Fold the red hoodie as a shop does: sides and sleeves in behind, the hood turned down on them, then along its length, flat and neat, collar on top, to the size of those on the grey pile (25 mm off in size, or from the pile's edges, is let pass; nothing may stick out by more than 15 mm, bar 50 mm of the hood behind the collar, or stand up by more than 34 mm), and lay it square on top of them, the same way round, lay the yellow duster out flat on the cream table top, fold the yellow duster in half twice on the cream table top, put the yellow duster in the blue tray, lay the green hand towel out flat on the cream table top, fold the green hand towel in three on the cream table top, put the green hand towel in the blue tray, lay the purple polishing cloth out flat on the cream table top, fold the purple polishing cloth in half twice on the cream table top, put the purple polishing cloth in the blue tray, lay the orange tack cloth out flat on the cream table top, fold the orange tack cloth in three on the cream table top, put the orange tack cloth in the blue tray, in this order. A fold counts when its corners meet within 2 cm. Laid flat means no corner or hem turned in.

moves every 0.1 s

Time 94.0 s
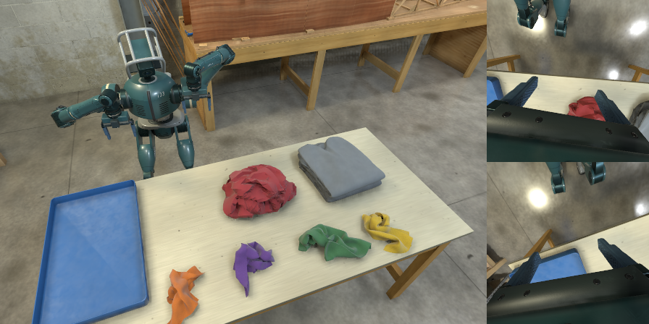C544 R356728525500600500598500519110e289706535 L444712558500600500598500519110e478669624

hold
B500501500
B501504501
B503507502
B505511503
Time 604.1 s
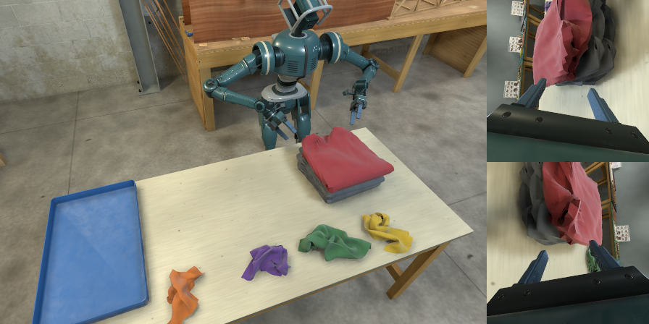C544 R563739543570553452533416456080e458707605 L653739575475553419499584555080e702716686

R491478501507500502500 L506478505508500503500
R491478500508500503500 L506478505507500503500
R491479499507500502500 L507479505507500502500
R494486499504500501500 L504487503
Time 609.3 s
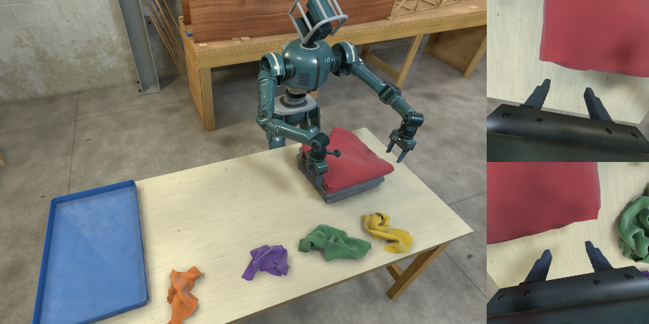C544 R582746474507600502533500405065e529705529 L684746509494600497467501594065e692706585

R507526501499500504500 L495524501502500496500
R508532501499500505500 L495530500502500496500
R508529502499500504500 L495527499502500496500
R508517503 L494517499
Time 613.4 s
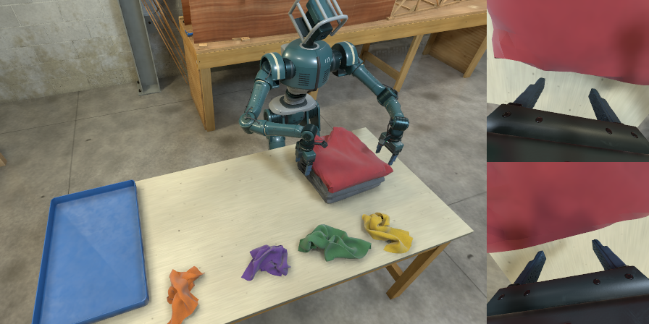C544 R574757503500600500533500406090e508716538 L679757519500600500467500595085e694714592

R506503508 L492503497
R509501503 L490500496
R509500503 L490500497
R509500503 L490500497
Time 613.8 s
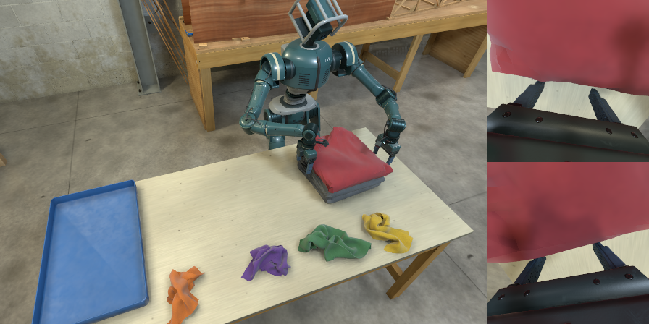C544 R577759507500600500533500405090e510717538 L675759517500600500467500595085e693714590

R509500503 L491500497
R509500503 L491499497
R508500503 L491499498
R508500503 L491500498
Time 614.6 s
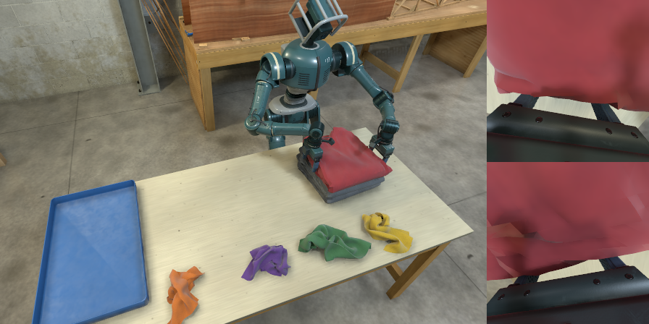C544 R584759510500600501533501405090e516718537 L667759515500600500467500594085e688715586

R508500502e504496497 L493500498500500500500
R498500499e495491497 L503499502
R487499495 L514498506
R482498493 L520498507
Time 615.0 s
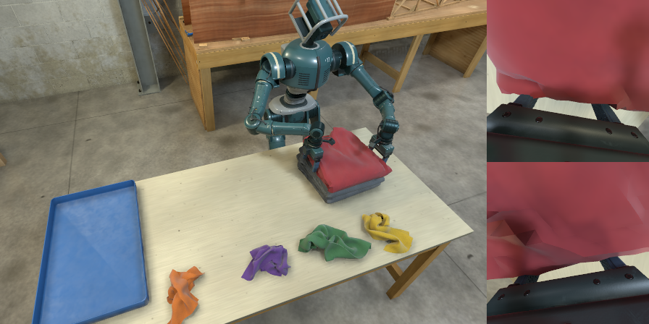C544 R584759510500600500533500405090e514716536 L667758515500600500467500594085e689715587

R481498493 L520499506
R480499494 L519500506
R481497494 L518498507
R486488495 L512488513
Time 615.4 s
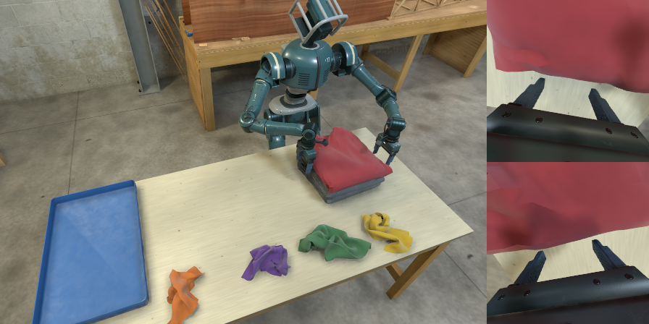C544 R575758506500600500533500405090e507714538 L676758518500600500467500595085e694714591

R490478497 L505479519
R492473498 L503474521e520485513
R493474498e493480495 L504475520e522478512
R496485499 L502485512
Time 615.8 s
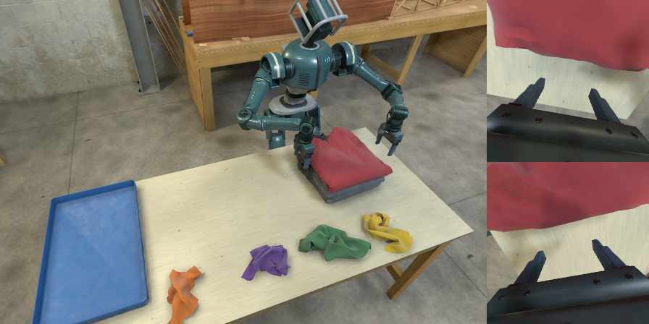C544 R571747505500600500533500406090e504708536 L678747527501600499467501595085e702709597

L500495504
L500500500
hold
R500498501500500500460 L500498502500500500460
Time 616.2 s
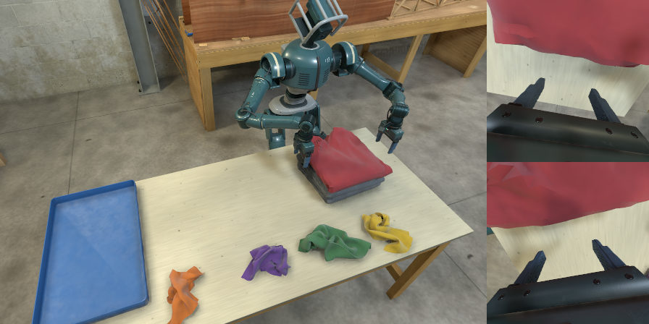C544 R571746505500600500533500405090e504707536 L678746528500600500467500594085e703708598

R501488509500500500460e496487498 L500489509500500500460e508488505
R503478518500500500460e492476496 L500479516500500500460e515477510
R503474523500500500460e493477497 L500474521500500500460e517474512
R502475524500500500460e494479498 L500474522501500500460e516474513
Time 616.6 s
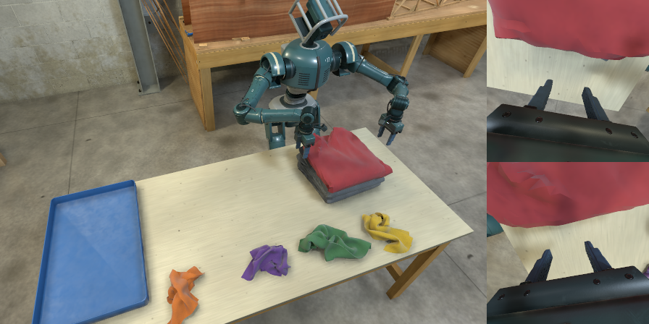C544 R572740510500600500533500406063e502699535 L678740533501600500467501594058e708700602

R502474522500500500461e495476497 L500473521501500500467e514473514
R504475521e498475497 L498475521e511477513
R515484524501500500500 L493480520e508483511
R527495526e521494489 L489486519e506486509
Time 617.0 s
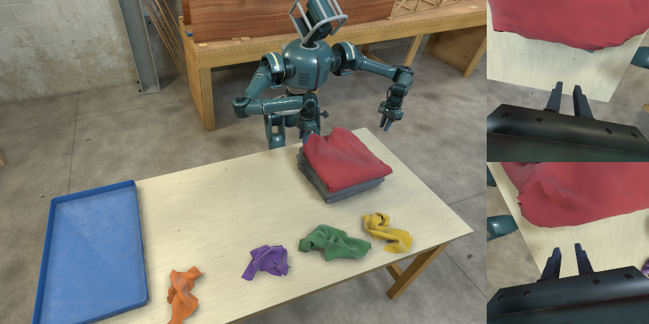C544 R575728522500600500533500405023e502690533 L677728544501600500467500595020e713690608

R532500526e526490488 L487489518
R532500526 L486489518
R532500528 L484489518e502492503
R528501527e530498492 L486490517e503489504
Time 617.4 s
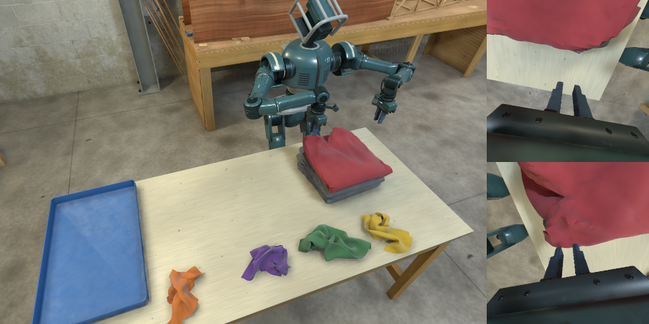C544 R587728533500600500533500405020e515688528 L671723551501600500467500595020e714686610

R517499517 L492493511
R506499505
hold
hold
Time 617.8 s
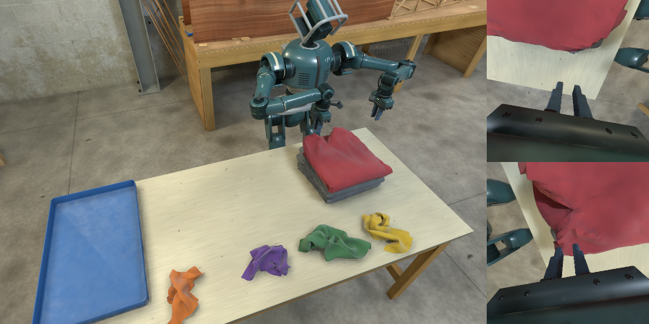C544 R593728539500600500533500405020e520687527 L668721555501600500467500595020e715684611

hold
hold
R500503500500494500505 L483504498500494500505
R501506500500488500500 L467507496500488500500
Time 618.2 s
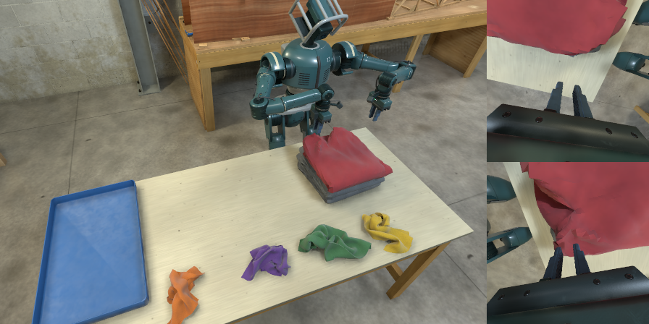C544 R593729539500600500539500408024e520687527 L663722554500600501461500592025e714684609

R501507499500486500500 L461508495500486500500
R501506499500485500500 L462508496500485500500
R501506500500486500500 L463508497499486500500e483500474
R501507500500486499500 L462507496499486500500
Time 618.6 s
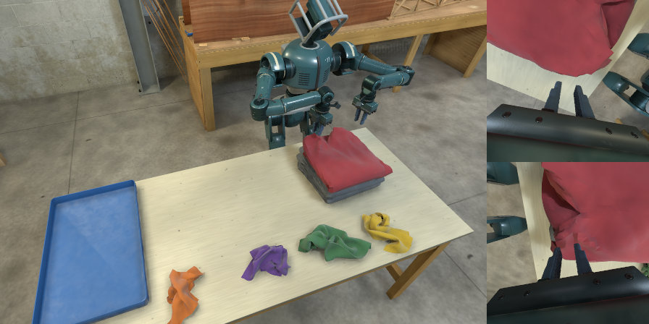C544 R594732539500600500558500418025e520689527 L646726552501600500442500582025e707685597

R501507500500486499500 L460507495500486501500
R500507499500487500500 L464509496500487501500
R501512499500492500500 L479517498500492500500
R501517500 L493523499
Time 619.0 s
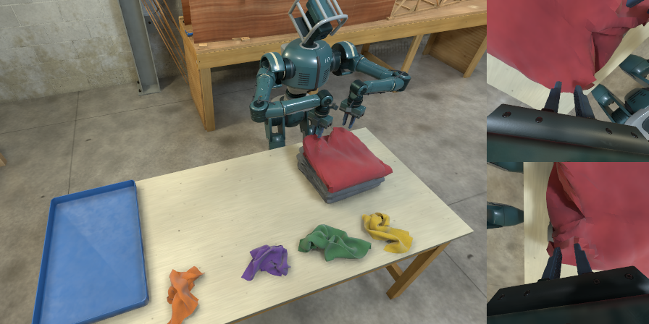C544 R594737538500600501570500428025e520691527 L634732550501600500430500572025e699687587

R501520500 L500526500
R500520499 L500525501
R499521500 L500525501
R499521500 L500525500
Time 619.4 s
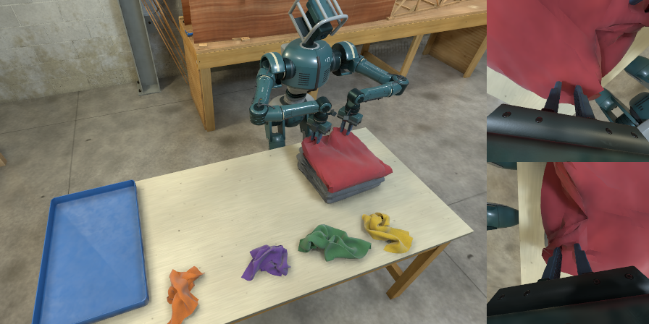C544 R594746538500600501570500428024e519695528 L634743550500600500430500572025e699693588

R500521500 L501526500
R500519501 L501525501
R500511501 L501515501
R500504500
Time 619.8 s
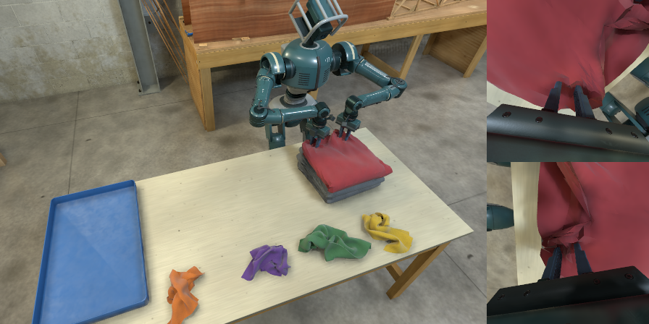C544 R594752538500600501570500428025e519699529 L634751551500600500430500572025e699698589

L500501500
hold
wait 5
R499504501 L501503500
R498507502500500501500 L501505501500500501500
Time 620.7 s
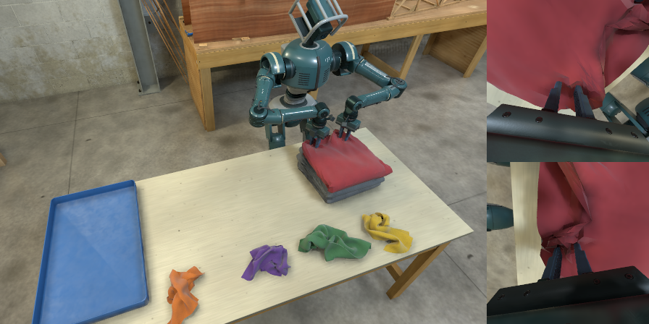C544 R594753539500600501570500428025e519699529 L634752551500600500430500572025e699698589

R498505503 L500505503
R498503505 L499503505500500500500
R497502506 L498503506
R498502506 L497502506
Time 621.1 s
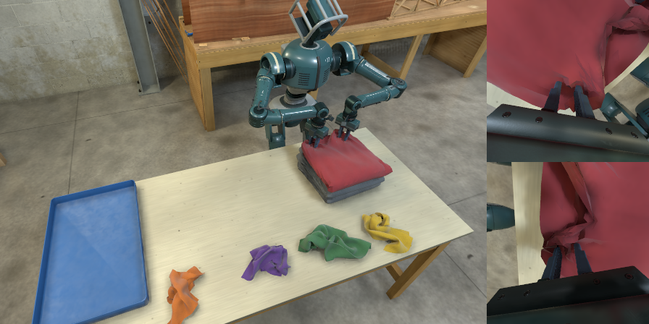C544 R593754540500600500569500428025e519700529 L634752552500600499430501572025e700699590

R498502506 L498502506
R498502507 L498502506
R498502507 L498502507
R498502507 L498502507
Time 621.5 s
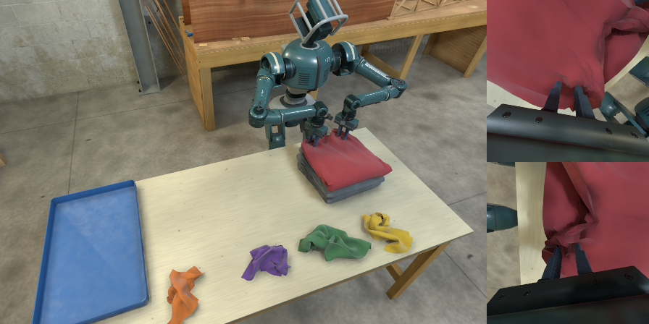C544 R592754542500600500569500428024e518700529 L633752554500600499430501572025e700699590

hold
L499502503
hold
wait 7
R499499502 L499500502
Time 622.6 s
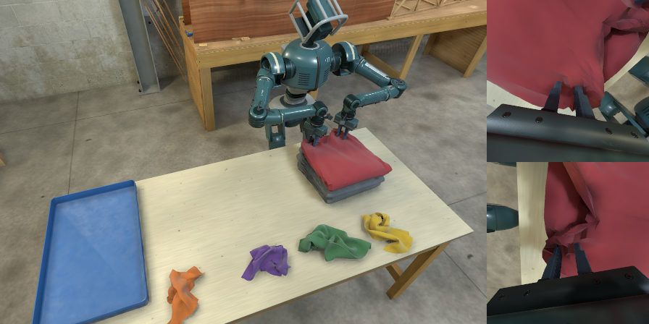C544 R592754543500600500569500428024e518700529 L633752555500600499430501572025e700699590

R500488501 L499490502
R501477501 L500480502
R501472501 L500475501502500500500
R500471500 L501474500
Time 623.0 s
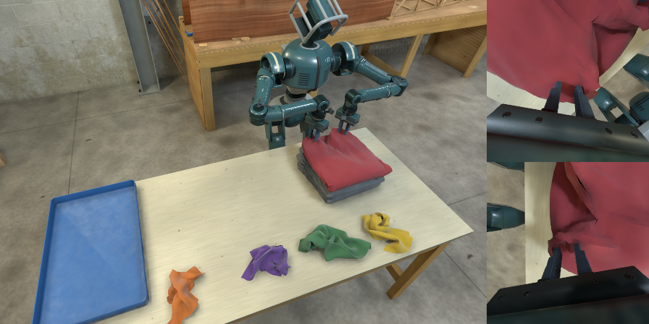C544 R592744543500600500570500428024e519696528 L633744555500600501430499572025e700696589

R500467496 L505469495
R502463491 L511464492
R503462489 L513461490
R503464490e503474497 L513463491
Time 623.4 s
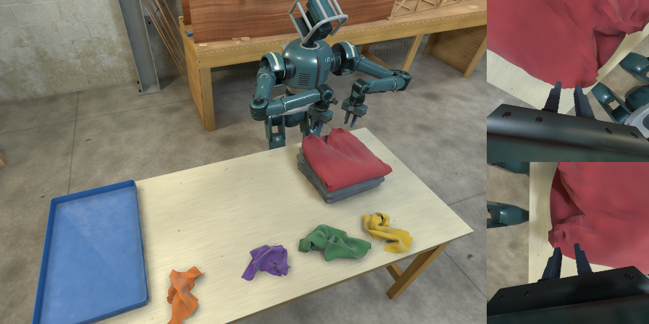C544 R593728540500600501570501428025e520689527 L637728552500600501430499572025e701688589

R502477493 L508477494e502485501
hold
R500500500 L500500500
hold
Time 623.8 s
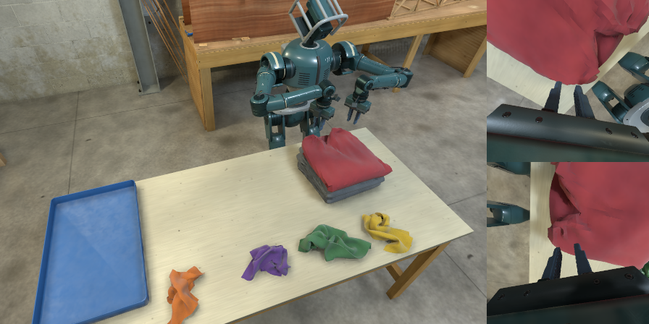C544 R593724539500600501570501428025e521683526 L639724551500600501430499572025e702684590

R497500500500500500535 L500499498499499500535
R482497500499503499500 L497494491497495499500
R466493500498507499500 L494489484494491499500
R460491501497509499500 L493486481493489499500
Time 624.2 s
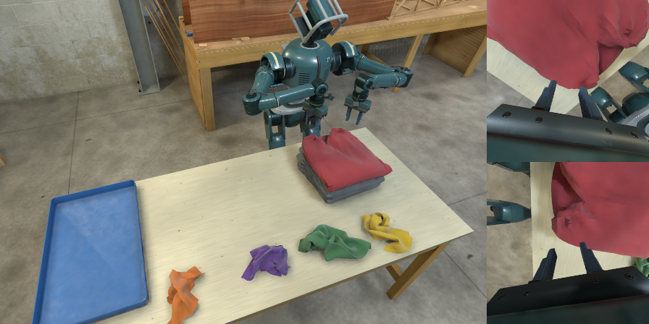C544 R583722539501600498564498423049e512683528 L637721546501600495424504565048e700683588

R460491501497509498500 L494485479493489499500
R460492501497508499500 L494485479493489498500e490483491
R459493501498508499500 L493485479493489498500e491477493
R458492500498509499500 L494485480493489499500
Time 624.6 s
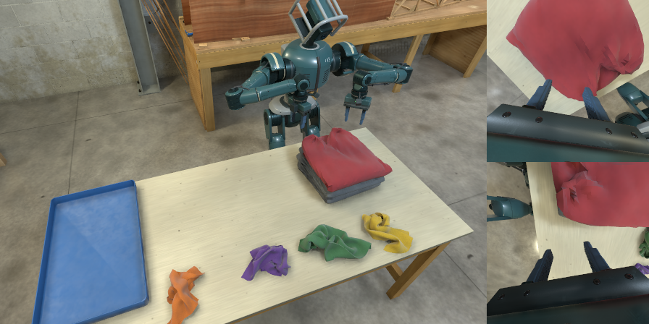C544 R565718539503600494554493416060e493682537 L635714537505599485414512550060e696675584

R462493500498508499500 L495486482493490499500
R478496500498505500500 L498492488495494499500
R493499500 L499498496498498500500
hold
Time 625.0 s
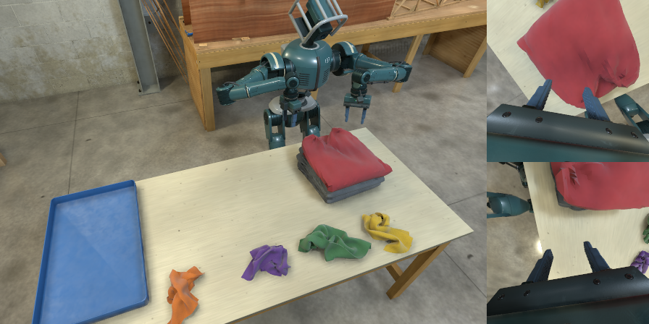C544 R557717539503600491548491413060e482681545 L634711533507598480411515542060e693672582

L501500500
B499500500
L501500498 B498500500
L501500496 B496500500
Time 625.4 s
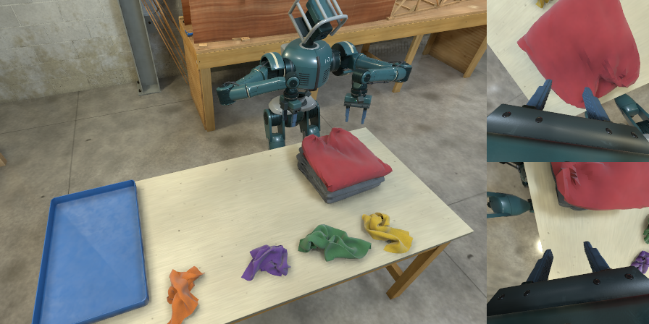C544 R557717539503600491548491413060e483681545 L634711533507598480411515542060e693672582

L502500494 B494500500
L502500492 B491500500
R500500500 L503500490 B489500500
L504500489 B487500500
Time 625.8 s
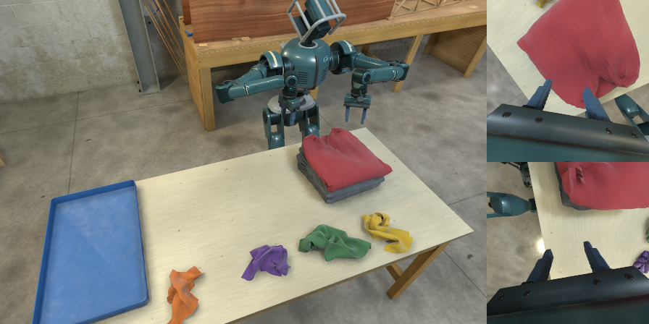C544 R556717543503600491548491413060e481681549 L634711533507598480411515542060e691673585

L504500487 B486500500
L504500486 B486500500
L504500487 B486500500
L504500487 B486500500
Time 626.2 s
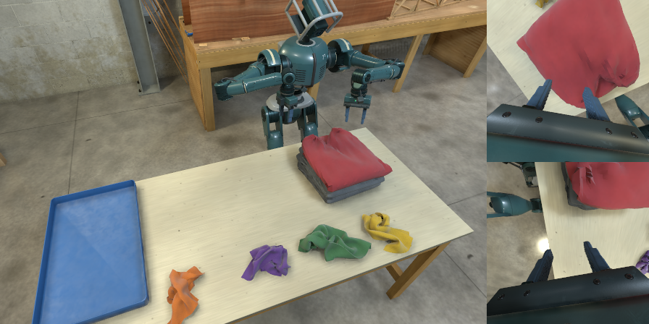C544 R553717549503600491548491413060e479681555 L634711533507598480411515542060e687673590

L504500487 B487500500
L504500489 B488500500
L503501490 B490500500
L502500493 B492500500
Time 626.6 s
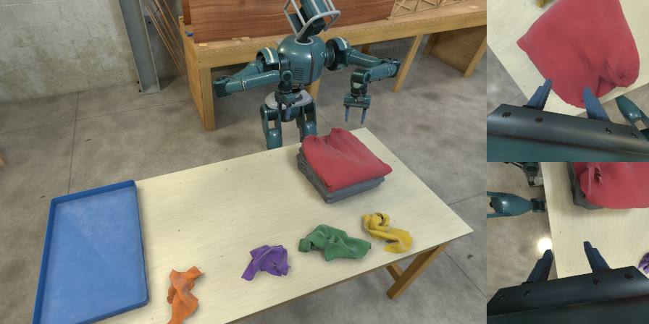C544 R552717554503600491548491413060e478681560 L634711533507598480411515542060e684673594

L502500495 B495500500
L501500497 B497500500
L501500499
hold
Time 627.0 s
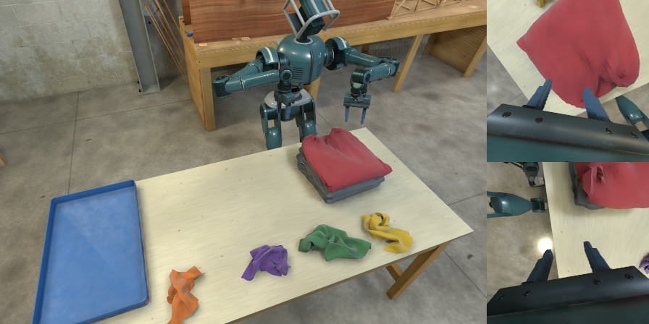C544 R551717555503600491548491413060e477681561 L634711533507598480411515542060e683673595

L502500500 B500500499
L502500501500499500500 B500500497
L503500502 B500500496
L503500502 B500500496
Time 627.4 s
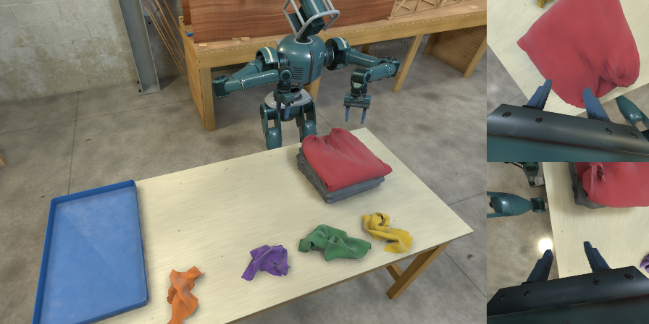C544 R551717555503600491548491412060e476681562 L634711533507598480411515542060e684673595

L504500502500499500500 B500500496
L505500502 B500500495
L505500502500498500500 B500500494
L506500503 B500500492
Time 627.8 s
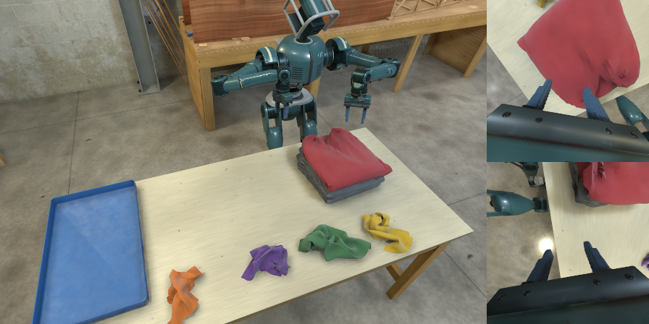C544 R549717556503600491546491412060e475681564 L634711533507598480410515542060e684673594

L507500503500498500500 B500500492
L507500503 B500500491
L507500504500498500500 B500500491
L508500505 B500500490
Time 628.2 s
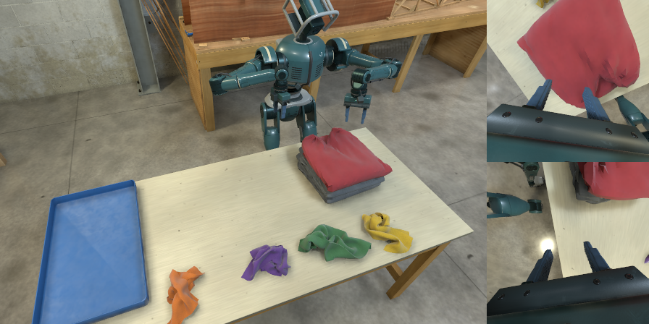C544 R546717556503600491544491410060e473681567 L634711533507598480411515542060e685673593

L509500504501498500500 B500500489
L510500504501497500500 B500500488
L510500505500497500500 B500500488
L511500505500498500500 B501500487
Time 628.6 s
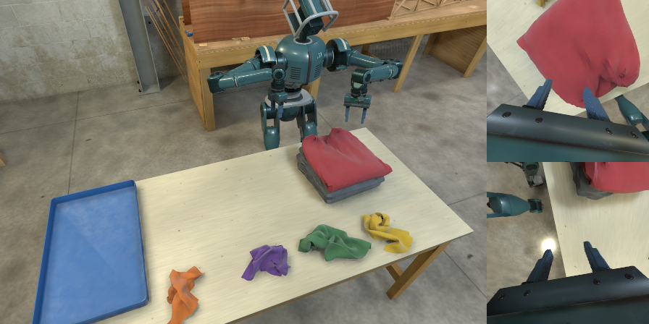C544 R543717558502600491540491409060e470681570 L634711533507598480410515542060e686673592

L511500505500498500500 B501500486
L511500505500497500500 B500500486
L513500506500496500500 B500500485
L513500507500497500500 B500500484
